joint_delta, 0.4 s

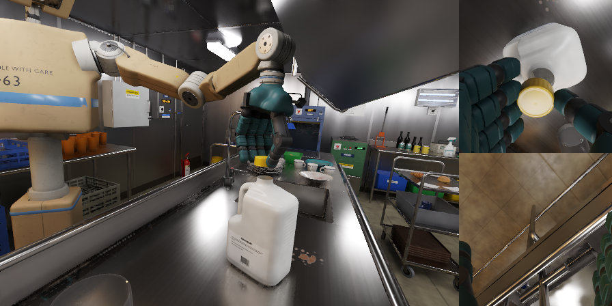R joints 56 16 62 18 -115 -81, 662 -241 269, 0 0 -100, 0 100 0, 156, tips 0 -96 181, 43 93 184, 14 93 184, -14 93 184, -43 93 184. L joints 44 57 55 46 -110 167, 549 622 313, 0 -1 -100, 100 6 0, 36, tips 0 34 179, 43 -28 183, 14 -28 183, -14 -28 183, -43 -28 183. Torso joints 742. Camera 1032 311 419, -90 40 -18, 39 92 6

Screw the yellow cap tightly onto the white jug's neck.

R501500499501499500500 L520489470471512496485t500475492i500512497m500513495r500513495l500512497
